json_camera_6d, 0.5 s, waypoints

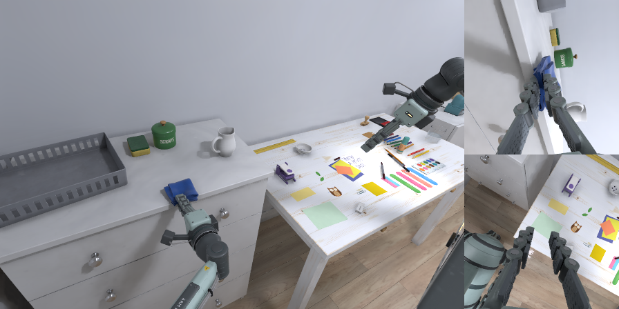R 400 -32 719, -35 58 74, 68 -38 63, 28. L -146 137 721, -48 -35 81, -4 -91 -41, 8. Camera 542, 6 -82 -57
{"right": {"position": [0.400, -0.032, 0.719], "rotation": [-0.640, -0.724, 0.257, 0.681, -0.380, 0.626], "gripper": 0.028}, "left": {"position": [-0.146, 0.137, 0.721], "rotation": [-0.878, 0.229, -0.420, -0.040, -0.910, -0.413], "gripper": 0.008}}

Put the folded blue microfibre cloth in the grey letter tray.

{"right": {"position": [0.400, -0.032, 0.719], "rotation": [-0.640, -0.724, 0.257, 0.681, -0.380, 0.626], "gripper": 0.028}, "left": {"position": [-0.164, 0.055, 0.680], "rotation": [-0.838, 0.272, -0.473, -0.112, -0.934, -0.339], "gripper": 0.000}}
